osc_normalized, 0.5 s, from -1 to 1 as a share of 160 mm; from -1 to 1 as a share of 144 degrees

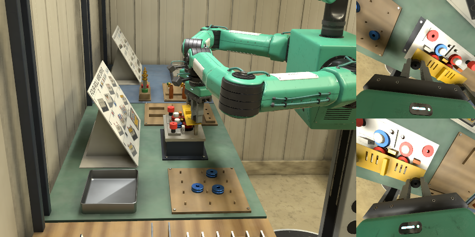R 517 -98 132, 0 0 -100, 57 -82 0, 25. L 509 70 132, 1 1 -100, 41 -91 0, 25. Base. Camera 613 1374 633, -3 -93 -36, -100 2 3

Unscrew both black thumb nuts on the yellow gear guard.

[-0.002, -0.002, 0.002, 0.000, 0.001, -0.165, 0.35, 0.003, 0.000, 0.003, 0.003, 0.001, -0.165, 0.36, 0.000, 0.000, 0.000]
